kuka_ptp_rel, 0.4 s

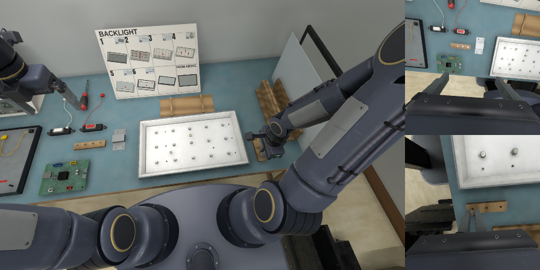R joints 10 23 -13 138 -48 19 -65, 280 -289 58, -1 0 -100, 100 -1 -1, 11. L joints 2 3 -5 94 -20 81 -4, 388 339 334, 0 0 -100, 0 -100 0, 110. Torso joints 541. Base. Head -8 62. Camera 36 -10 736, 47 -7 -88, -15 -99 0

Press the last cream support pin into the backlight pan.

R: PTP_REL {A1 -12.94, A2 3.42, A3 4.18, A4 -2.28, A5 3.49, A6 4.80, A7 13.05}
R: GRIP(6.3)
L: PTP_REL {A1 -0.01, A2 0.08, A3 0.00, A4 -0.07, A5 0.00, A6 0.01, A7 0.02}
